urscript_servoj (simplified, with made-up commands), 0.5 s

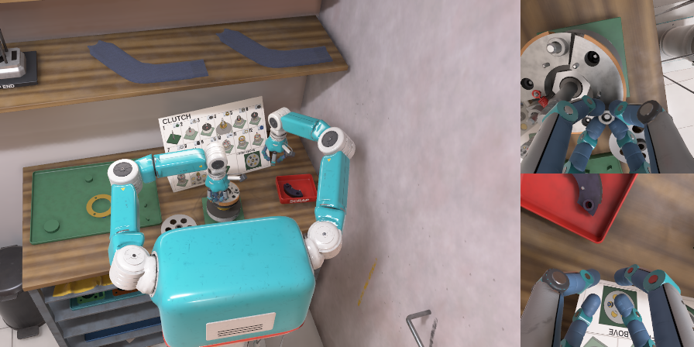R joints 105 47 -118 69 125 -66 -41, 576 -269 127, 0 1 -100, 34 94 1, 24, tips 0 -19 123, 19 0 123, 0 19 123, -19 0 123. L joints 90 23 -69 94 -90 90 -58, 400 -23 157, 0 -6 -100, -83 -55 3, 10, tips 0 12 123, 13 0 123, 0 -12 123, -11 0 123. Torso joints 414. Base. Camera -672 176 1555, 63 -20 -75, -21 -97 9
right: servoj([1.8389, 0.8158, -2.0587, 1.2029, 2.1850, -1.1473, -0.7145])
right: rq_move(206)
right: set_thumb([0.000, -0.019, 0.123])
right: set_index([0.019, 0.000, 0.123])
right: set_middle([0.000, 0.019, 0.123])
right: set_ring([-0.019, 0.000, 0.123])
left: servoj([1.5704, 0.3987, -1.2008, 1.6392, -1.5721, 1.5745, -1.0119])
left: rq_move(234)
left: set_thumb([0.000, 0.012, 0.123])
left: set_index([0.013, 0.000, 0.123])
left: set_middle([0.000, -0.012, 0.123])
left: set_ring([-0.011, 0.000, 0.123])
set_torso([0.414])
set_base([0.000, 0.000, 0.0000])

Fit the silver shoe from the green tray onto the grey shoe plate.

right: servoj([1.8359, 0.8134, -2.0579, 1.1968, 2.1862, -1.1487, -0.7179])
right: rq_move(205)
right: set_thumb([0.000, -0.018, 0.123])
right: set_index([0.018, 0.000, 0.123])
left: servoj([1.5559, 0.3930, -1.2143, 1.6366, -1.5877, 1.5601, -1.0143])
left: rq_move(255)
left: set_thumb([0.001, 0.000, 0.116])
left: set_index([-0.006, 0.001, 0.112])
left: set_middle([0.003, 0.005, 0.114])
left: set_ring([0.002, 0.001, 0.115])
set_base([0.000, 0.000, -0.0001])
